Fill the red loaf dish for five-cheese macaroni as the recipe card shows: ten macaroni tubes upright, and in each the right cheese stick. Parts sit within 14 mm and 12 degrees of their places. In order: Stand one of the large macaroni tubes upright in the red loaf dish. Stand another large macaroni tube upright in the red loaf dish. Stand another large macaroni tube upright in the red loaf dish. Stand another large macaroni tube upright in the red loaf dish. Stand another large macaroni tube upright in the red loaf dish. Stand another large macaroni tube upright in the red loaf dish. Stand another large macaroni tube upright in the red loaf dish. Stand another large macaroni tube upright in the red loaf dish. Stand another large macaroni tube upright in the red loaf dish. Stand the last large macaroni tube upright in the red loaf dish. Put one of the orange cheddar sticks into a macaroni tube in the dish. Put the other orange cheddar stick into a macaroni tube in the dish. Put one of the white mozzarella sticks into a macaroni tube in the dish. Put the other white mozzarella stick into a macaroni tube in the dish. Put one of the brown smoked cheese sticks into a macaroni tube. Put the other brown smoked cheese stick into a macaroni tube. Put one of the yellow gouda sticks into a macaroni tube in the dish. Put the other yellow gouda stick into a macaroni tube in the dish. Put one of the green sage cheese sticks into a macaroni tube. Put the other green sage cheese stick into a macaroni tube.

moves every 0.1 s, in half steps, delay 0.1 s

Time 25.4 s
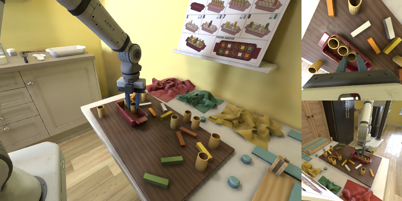C531 R478587379501600500598499482030e433470321

hold
hold
R500500500500500500514
R500500500500500500505
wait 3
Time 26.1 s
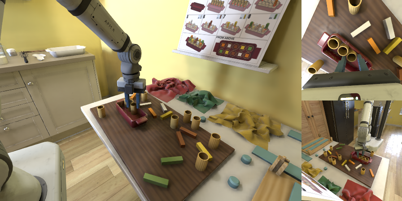C531 R478587379501600500598499482035e433470321

hold
R500484500
R501466504
R508450524
R515448550
R526460582500500502500
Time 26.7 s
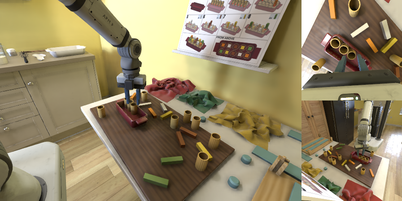C531 R479581381501600500598499482035e432470320

R535474602
R534490604
R530500593
R523510573502502500500
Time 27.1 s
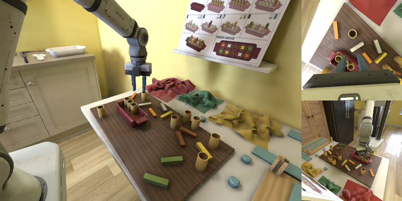C531 R485575400500600499598500482035e437475330

R518516556
R510518534
R505514517
R503510505
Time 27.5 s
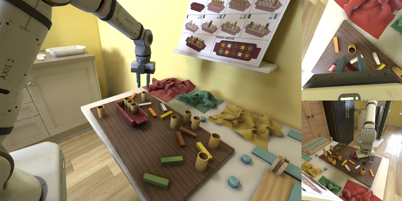C531 R488578412499600500598501481035e442482340

hold
hold
hold
hold
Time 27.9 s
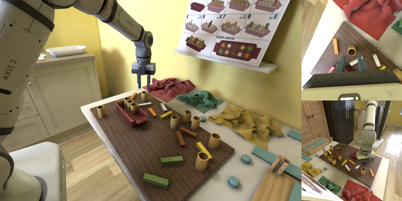C531 R489579412500600500598501481035e442483340

R500516500500500500508
R502534502498500498500
R502542502
R502538500
R500524498
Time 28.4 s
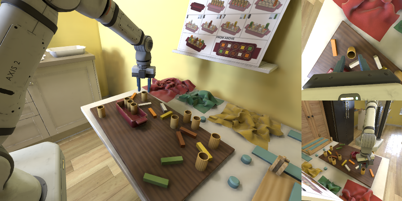C531 R489584413500600499598499481043e443485342

R500516500
hold
hold
hold
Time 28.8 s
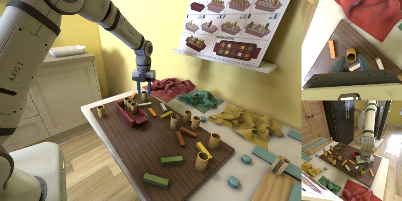C531 R489588413500600499598499481043e444486343

R500500500500500500484
hold
hold
hold
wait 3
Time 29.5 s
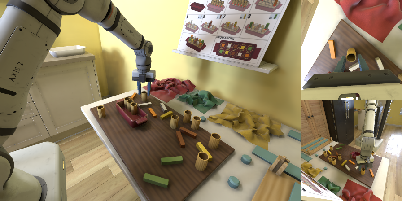C531 R489588413500600499598499481033e444486344

hold
hold
R500500498500500500495
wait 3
R498478500
